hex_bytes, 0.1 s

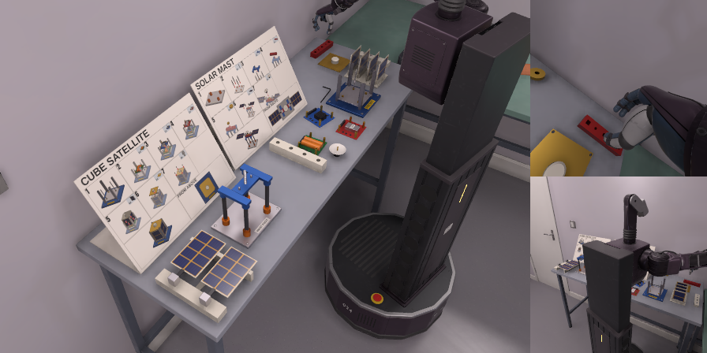R 225 984 1773, 0 100 0, -80 0 61, 37, tips 13 15 104, 19 65 105, 5 64 105, -8 34 56, -18 33 50. Base. Camera 1099, 0 71 70, 100 0 0

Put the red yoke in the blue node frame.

79B82B8AB7F97F480F88F800800800800800800800800800800800800800800800800800800
